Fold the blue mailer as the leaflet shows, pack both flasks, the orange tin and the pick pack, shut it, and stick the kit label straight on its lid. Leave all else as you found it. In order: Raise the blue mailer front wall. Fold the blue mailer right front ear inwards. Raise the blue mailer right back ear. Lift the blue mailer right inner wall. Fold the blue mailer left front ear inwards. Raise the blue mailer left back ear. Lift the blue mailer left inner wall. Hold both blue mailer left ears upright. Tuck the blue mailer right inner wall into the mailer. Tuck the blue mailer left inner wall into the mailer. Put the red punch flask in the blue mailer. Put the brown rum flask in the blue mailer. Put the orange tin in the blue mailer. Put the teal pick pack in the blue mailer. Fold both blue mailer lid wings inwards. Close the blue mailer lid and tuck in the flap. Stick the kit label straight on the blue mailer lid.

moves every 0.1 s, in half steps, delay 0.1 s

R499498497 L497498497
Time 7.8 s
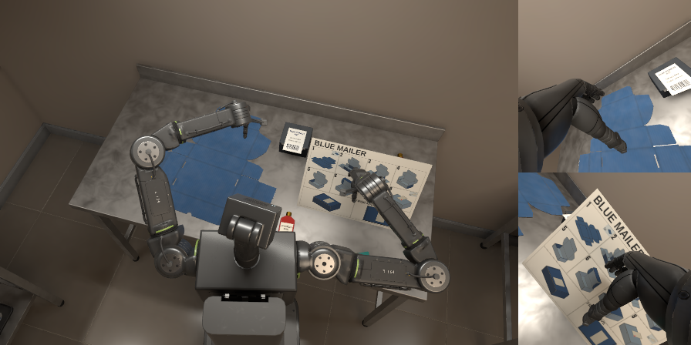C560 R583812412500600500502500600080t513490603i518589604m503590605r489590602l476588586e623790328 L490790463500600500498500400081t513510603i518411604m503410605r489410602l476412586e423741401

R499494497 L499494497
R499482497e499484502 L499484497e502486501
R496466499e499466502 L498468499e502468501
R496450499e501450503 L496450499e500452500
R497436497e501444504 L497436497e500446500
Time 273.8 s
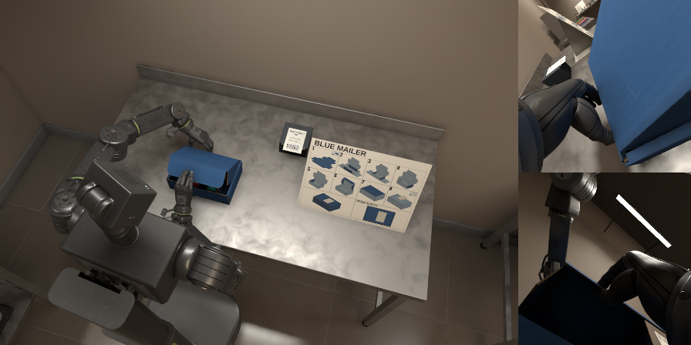C560 R434826433518497598498400497004t512530603i515545606m504549607r488547604l476587586e478830339 L442850474495599484403500525061t509497605i513424605m503425606r490424602l477422591e382779435

Lt505494501i504504501m500502500
Rt502514495i501490496m500491497r501495498 Lt504486500i504508501m500504500
Rt500503499i501498499m500498499r500499500 Lt505478498i503512500m500506499
Rt500499500i500501500m500501500r500501500 Lt505479498i504513500
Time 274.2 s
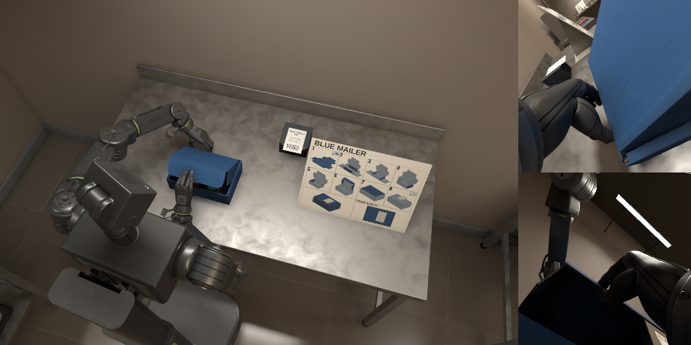C560 R434827433518498598499400498007t512528604i515546606m503551607r488549604l476587586e478830340 L442850473495599483403500525048t509487605i513426605m503428605r490424602l477422591e382779435

Rt500499500r500500499 Lt504491499i504509500m501502500
Rt500501499i499500499m500499499r501499499 L498500495500502500500t503503500i503504500m500498500
Rt500501499i499500499m501499499r501500499 Lt502509501i503502500m500497500
Rt501501499i499501499m501500499r501501499 Lt502511501i503500500m500497500
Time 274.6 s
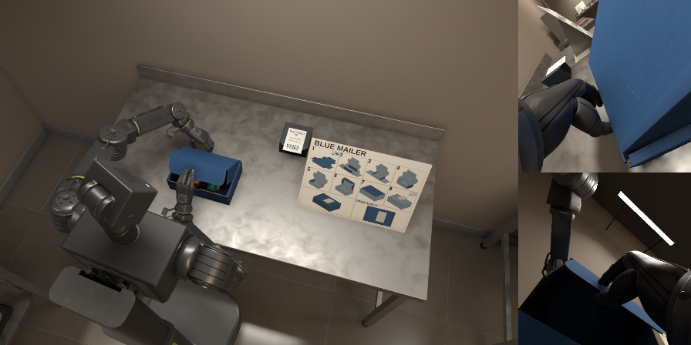C560 R435827435518500598499400500015t511524604i515550606m504555607r488553604l476587586e478830340 L442850473496598483403500525041t511481604i515428605m503428605r490424602l477422591e381779435

Lt502510501m500498500
R503504503495498502500 Lt502508500i503500500m500498500
R508514503486496503500m500498500r500499499 L498500493t502507500i503499500
R511520504477496504500m500497500r500498499l500499500
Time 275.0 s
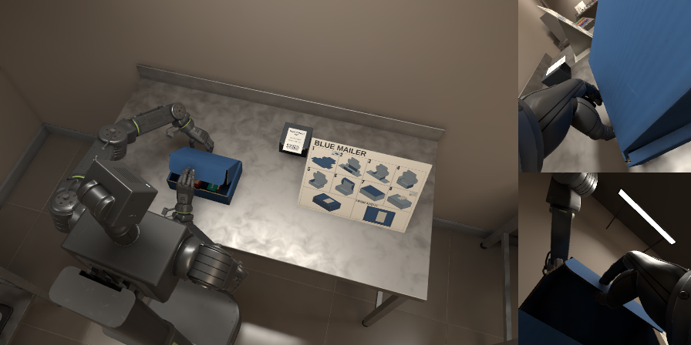C560 R435828435517502598500400502017t512524604i514551606m504556606r489555604l476587586e478830339 L442850473496598483403500525051t511490604i515426605m503426605r490424602l477422591e381779435

R511520504466496507500l500498501 Lm500499500
R509516503461498507500i500498499m499493499r500496499 Lt502504500
R506508500457498508500t500505499m499489498l500497502e489508454
R501504496461500507500m499490498r500500501
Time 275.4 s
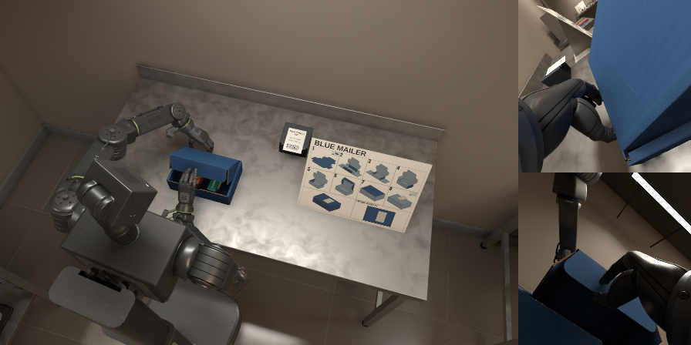C560 R436831435515523596503403523015t512524603i514550605m504555607r488552603l476585587e480831333 L442850473496598483403500525056t512494604i516426605m503425605r490424602l477422591e381779435

R499500496475500506500l501496502
Rt500502500i500501501m500497499l501496502
Rt500503500l501496502
Rm501501500l500496502
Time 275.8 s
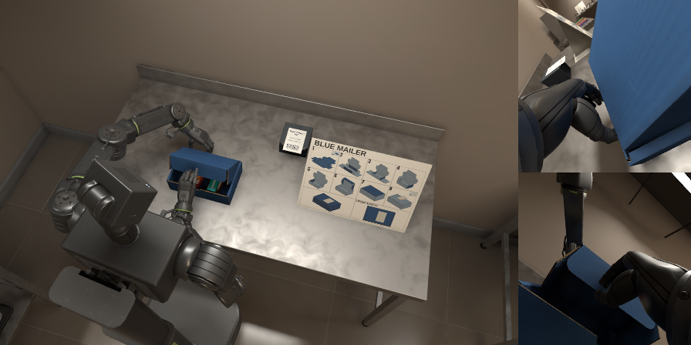C560 R436832435515534593505406534010t512527603i514550605m503549605r489552604l476580590e478832329 L442850473496598483403500526057t512495604i516426605m503425605r490424602l477422591e381779435

Rm500503501l500496501
Rm500504501r499501500l501496501
Rm500504501l501497501 L501486498500498500500t500501500
Rm500504501l501497501 L501468503500494500500
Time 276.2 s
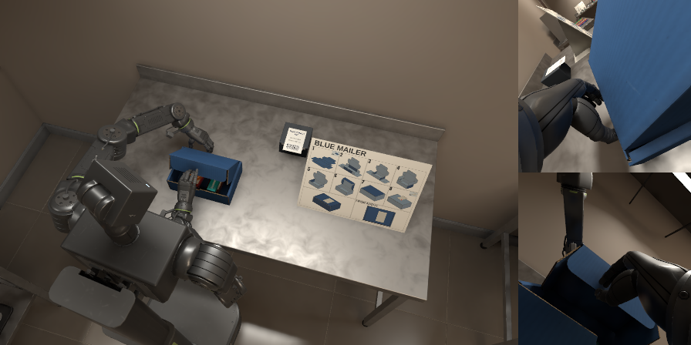C560 R436832435515534593505406534009t512529603i514550606m504552606r488553603l476575591e478832329 L442850473496598483403500525057t512495604i516426605m503425605r490424602l477422591e380779435

Rm500504501l500498500 L503454499e479466511
Rm500504502l500497500 L502452488503496499500m500501500r500501500l500501501
Rl500496500 L501456475504498499500t501502500i500498500m500499500r499500500l500501500
Rl501495500 L498460465504500499500l500499500
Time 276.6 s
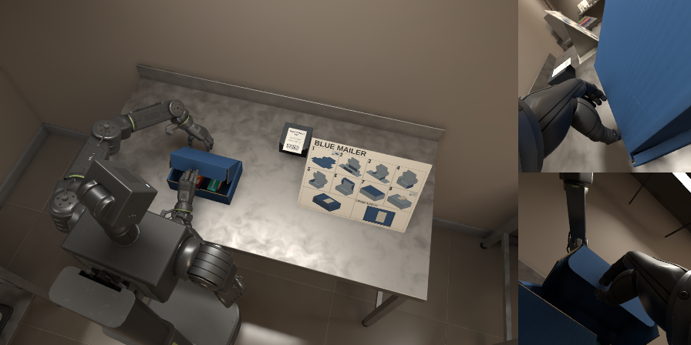C560 R436832435515534593505406534011t512529603i514550606m504555607r488553604l476571592e478832329 L442843473496599485403500522058t511496604i517425605m503425605r490424602l477424591e375773437

Rl500496500 L496472471503500499500r500499500l500499500
Rl501495500
Rl501495500 L500496494i501500501
Rm501500500l501495500 Lt503501501
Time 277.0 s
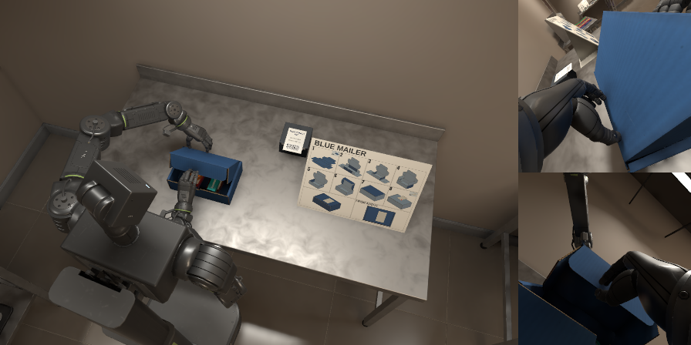C560 R436832435515534593505406534011t512529603i514550606m504555607r488553603l476565592e478832329 L442839469497599486403500522061t511497604i517424605m503424605r489424602l477423591e370770438

Rl501495500 Li501501501
R501500498l501495499 L501500498
Rl501495499 L499500497t503500500i501500500
Rm500500501l501496500
